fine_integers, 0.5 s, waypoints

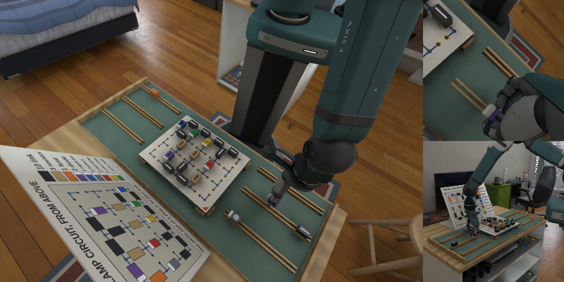R 562 161 85, 58 -14 -80, -78 19 -60, 11, tips 17 47 120, 22 72 99, 5 75 105. Base. Camera 785 68 599, -53 -20 -83, -43 90 5
56216,16067,8516,-16412,20911,-6992,1099,1717,4744,12007,2238,7196,9900,510,7490,10480,0,0,0

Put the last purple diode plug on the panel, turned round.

56486,14677,10556,-14203,22956,-7683,0,1893,5597,11574,2229,7028,9892,508,7338,10470,-1,0,-1
